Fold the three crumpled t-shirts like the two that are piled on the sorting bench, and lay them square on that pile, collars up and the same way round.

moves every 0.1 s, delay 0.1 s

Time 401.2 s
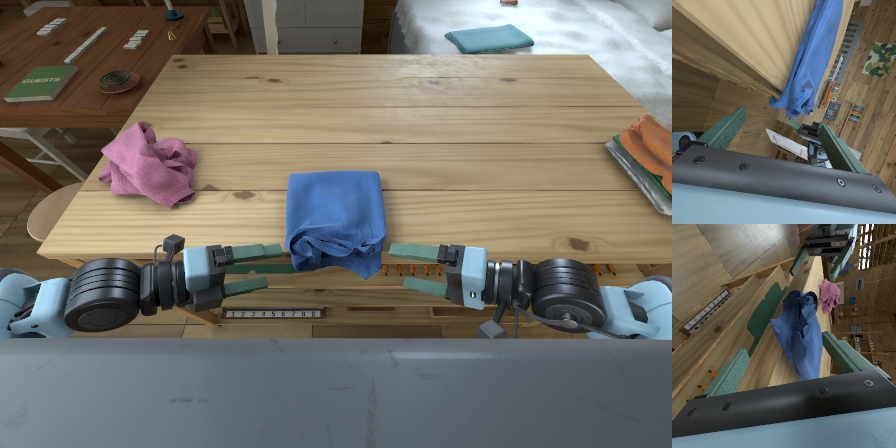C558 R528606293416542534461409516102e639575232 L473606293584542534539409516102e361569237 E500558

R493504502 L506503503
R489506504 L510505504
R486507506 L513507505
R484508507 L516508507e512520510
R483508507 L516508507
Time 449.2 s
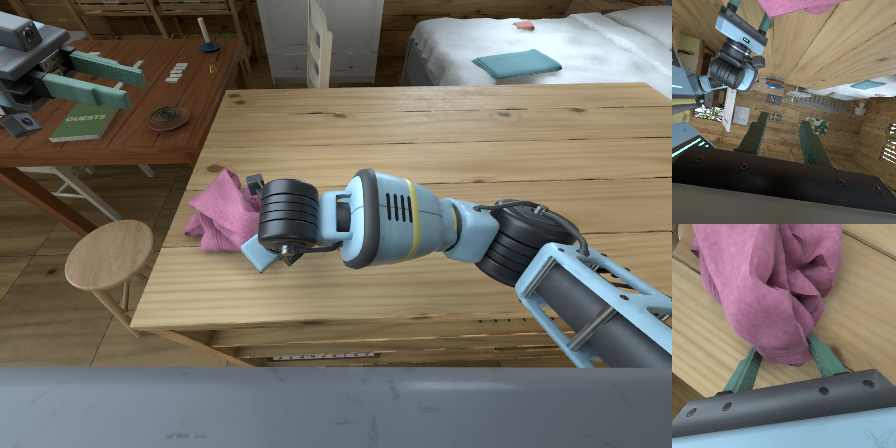C555 R470612312469591529568500573066e563576295 L436544333595531507493500600044e369560262 E500555

R499502500500500500490
R499502500500500500490
R500501501500500500495
R500501501
R500502500
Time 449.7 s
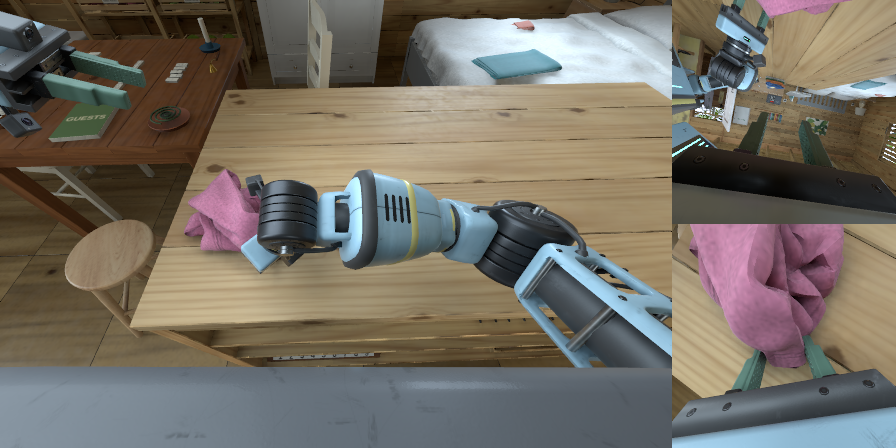C555 R470613312469591529568500573051e563576295 L436544333595531507493500600044e369560262 E500555

R499502500
R499502500500500500490
hold
R500502500500500500497
hold
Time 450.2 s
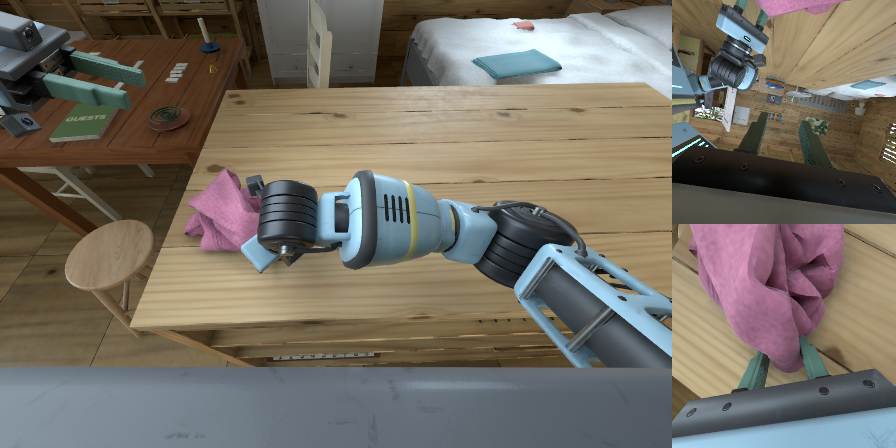C555 R469613312469591529568500573039e563576295 L436544333595531507493499600044e369560262 E500555

R500501500
hold
R500502500500500500490
R500502500500500500490
R500502500500500500494
hold
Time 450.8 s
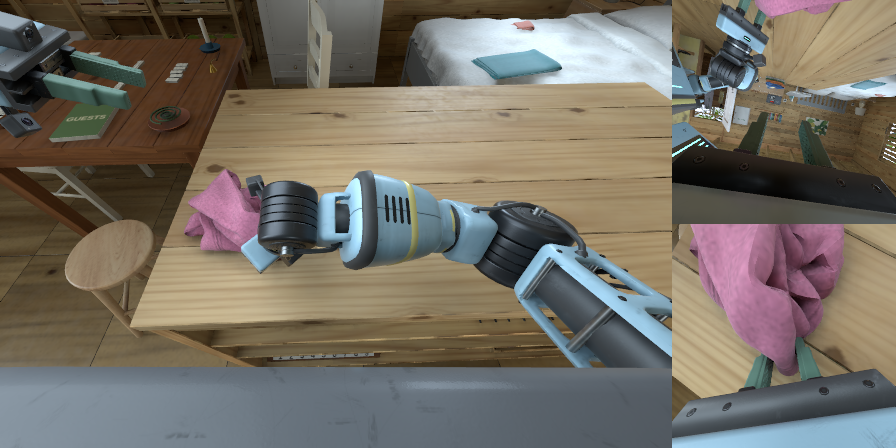C555 R469613312469590529568500573025e563576295 L436544333595531507493499600044e369560262 E500555

hold
hold
R500502501499500500490
R500502500499500500490
R499501500500500500496
hold
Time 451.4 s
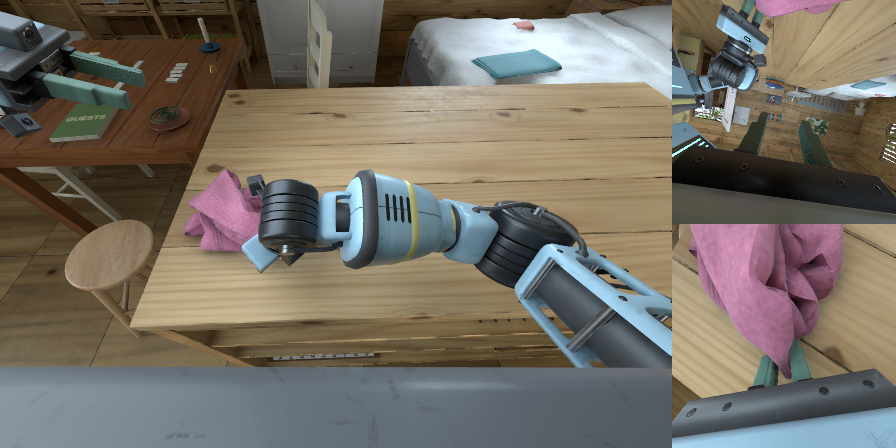C555 R470613312469591529568500573013e563576295 L436544333595531507493499600044e369560262 E500555

hold
hold
R499502499500500500494
R499501500500500500494
hold
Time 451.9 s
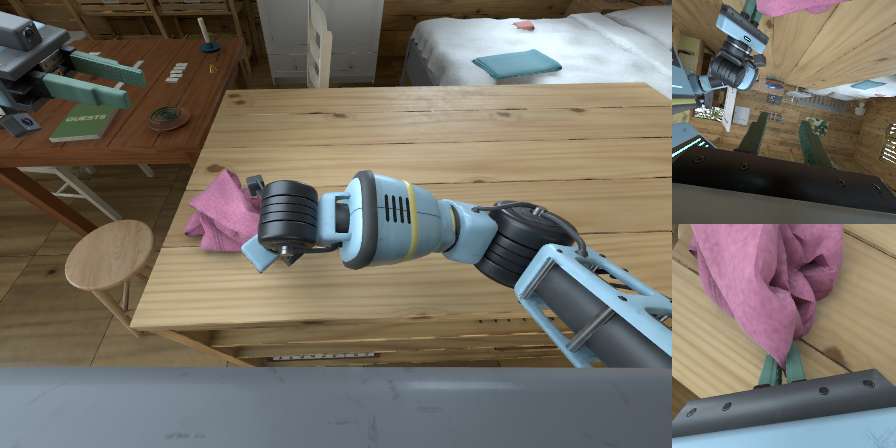C555 R469613312469591529568500573007e563576295 L436544333595531507493500600044e369560262 E500555

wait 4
R499502500
hold
R500501500
hold
hold
R499502500
hold
R500501500
hold
hold
R499502500
hold
R500501500
hold
hold
R499502500
hold
R500501500
hold
hold
R499502500
hold
R500501500
hold
hold
R499502500
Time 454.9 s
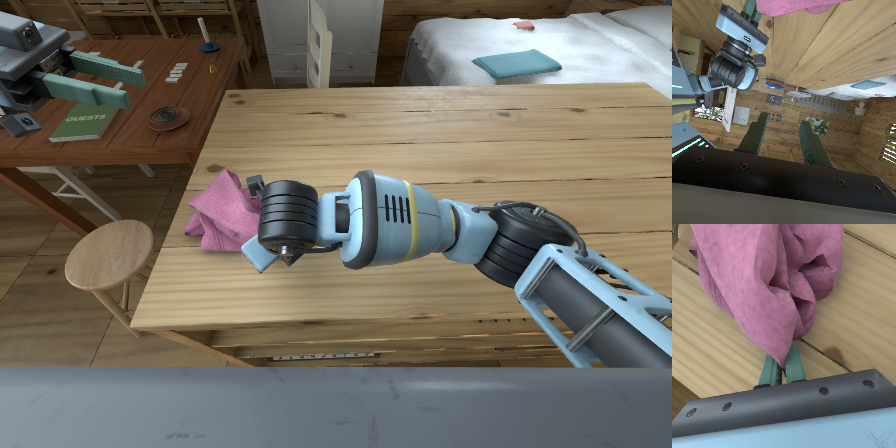C555 R469613312469590529568500573007e563576295 L436544333595531507493500600044e369560262 E500555

hold
R500501500
hold
R500502500
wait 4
R500501500
hold
hold
R499502500
hold
R500501500
hold
hold
R499502500
hold
R500501500
hold
R500502500
hold
hold
R497494503
R495484506501500501500
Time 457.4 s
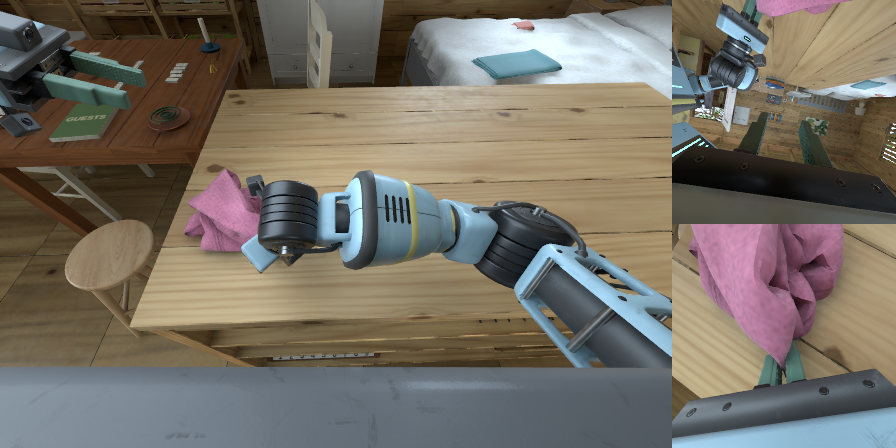C555 R469613312469591529568500573007e562576295 L436544333595531507493499600044e369560262 E500555

R492471511502500503500
R491464514503500504500
R492458516503500504500
R495454518504499504500
R499453520504498504500
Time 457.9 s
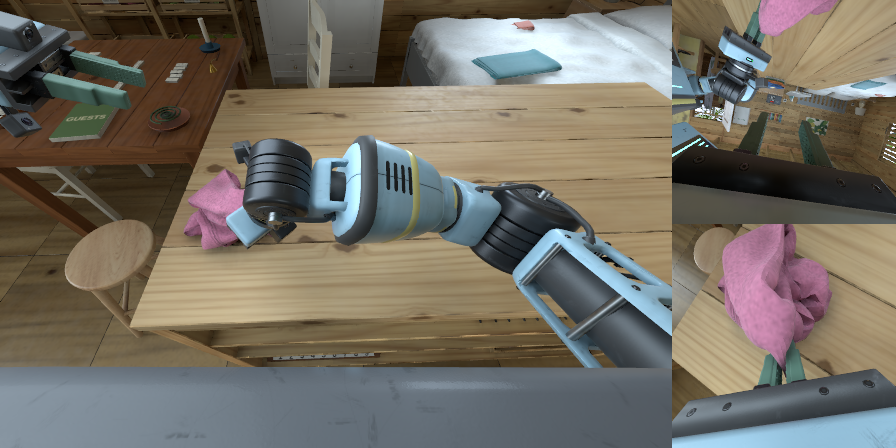C555 R465595319464587533568501573007e560566298 L436544333595531507493499600044e369560262 E500555

R502455521504497504500
R504456522503497504500
R505455521503497504500
R505456519504497504500
R505458517504497504500
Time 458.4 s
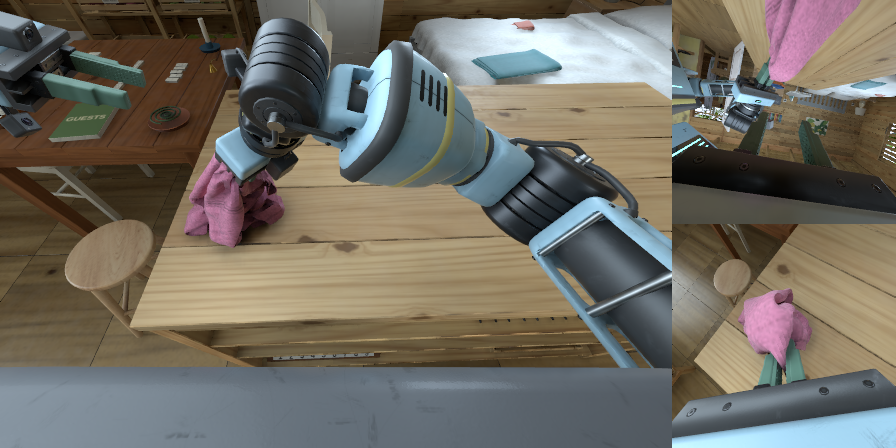C555 R467570330456582536564501577007e562554301 L436544333595531507493500600044e369560262 E500555

R506457517504497505500
R507453517504497505500
R508452516503497504500
R508454515503497504500
R510455516504496505500
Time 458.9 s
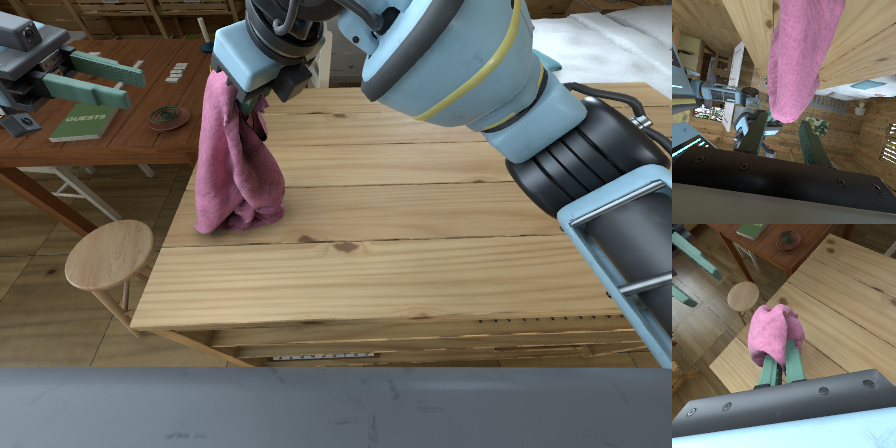C555 R471546339448576538559501580007e564543302 L436544333595531507493500600044e369560262 E500555

R512457516504496506500
R514457517503495506500
R516458517503495505500
R518458516503495505500
R519459515503495505500
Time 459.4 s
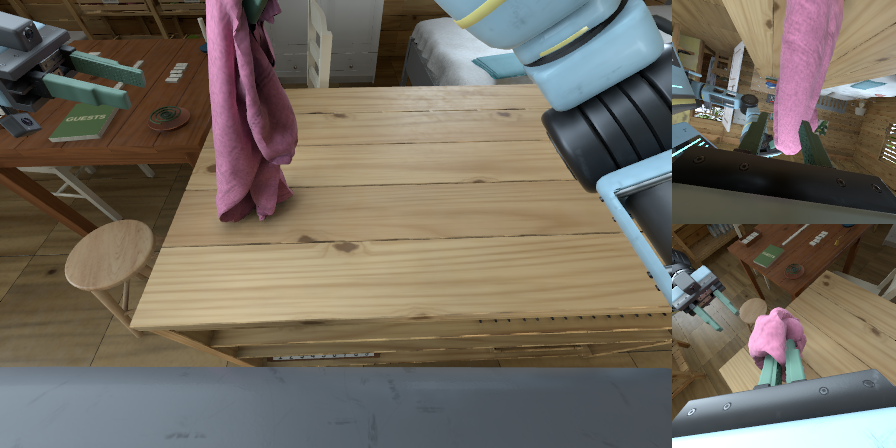C555 R478523348437568538552501585007e567533301 L436544333595531507493500600044e369560262 E500555

R521458514503496505500
R522458512504496505500
R522457510504495506500
R522456510503495506500
R522455509502495505500
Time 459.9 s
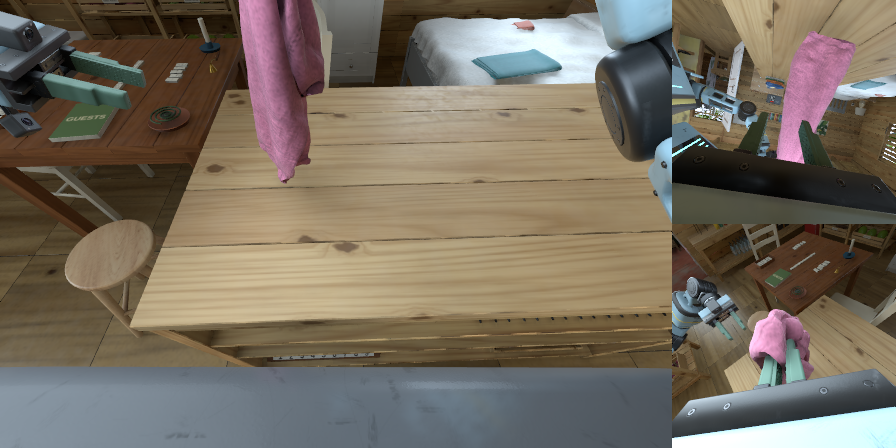C555 R489500354428559535544500590007e570522299 L436544333595531507493500600044e369560262 E500555

R520457508502495505500
R519459507502495505500
R519464507502496504500
R516471506502497504500
R511481504502498503500
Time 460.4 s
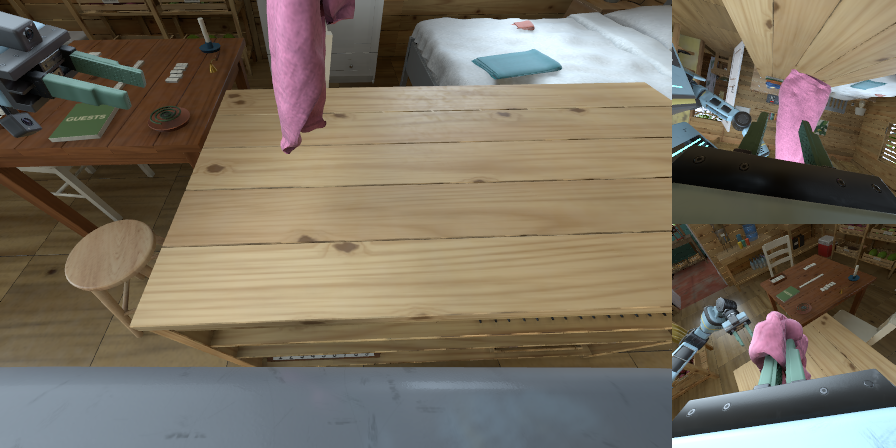C555 R500479358420552530536501593007e566506294 L436544333595531507493499600044e369560262 E500555

R506490502
R502496501500499500500
hold
hold
hold
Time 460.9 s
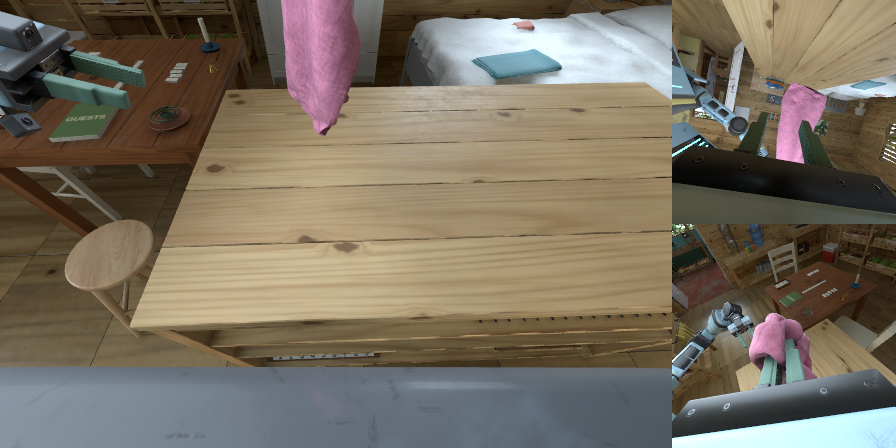C555 R502475359419550529534500594007e565502292 L436544333595531507493500600044e369560262 E500555

E499493
E500471
E500438
E500407
E500389
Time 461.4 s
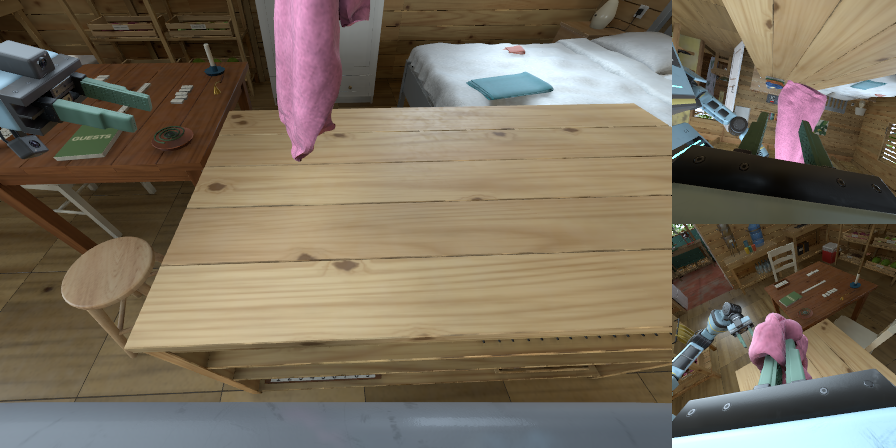C546 R502478357419550529534500594007e565505291 L436546331595531507493500600044e369563260 E500546

E500390
E500411
E500445
hold
hold
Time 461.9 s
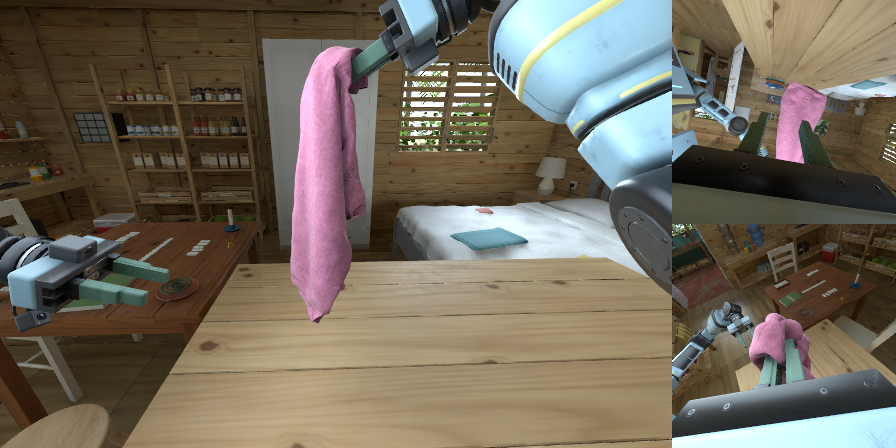C519 R502488355418550529533500594007e565515288 L436557329595531507492499600044e369573257 E500519

hold
hold
hold
hold
hold
